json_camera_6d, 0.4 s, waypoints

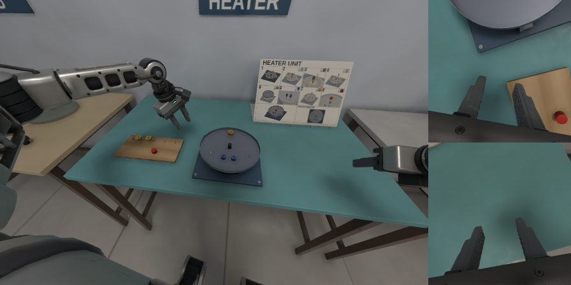R 405 59 370, 13 20 97, 97 16 -16, 45. L -121 -78 563, 26 60 75, -61 71 -36, 39. Base. Head 17 44. Camera 1255, 0 -72 -70
{"right": {"position": [0.405, 0.059, 0.370], "rotation": [0.186, -0.967, 0.175, 0.974, 0.158, -0.160], "gripper": 0.045}, "left": {"position": [-0.121, -0.078, 0.563], "rotation": [0.750, 0.365, -0.551, -0.608, 0.709, -0.358], "gripper": 0.039}, "base": [0.000, 0.000, 0.000], "head": [0.293, 0.770]}

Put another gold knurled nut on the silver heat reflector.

{"right": {"position": [0.405, 0.059, 0.370], "rotation": [0.188, -0.967, 0.172, 0.973, 0.160, -0.164], "gripper": 0.046}, "left": {"position": [-0.218, -0.064, 0.579], "rotation": [0.914, -0.191, -0.359, -0.042, 0.833, -0.552], "gripper": 0.043}, "base": [-0.001, 0.000, 0.000], "head": [0.281, 0.769]}
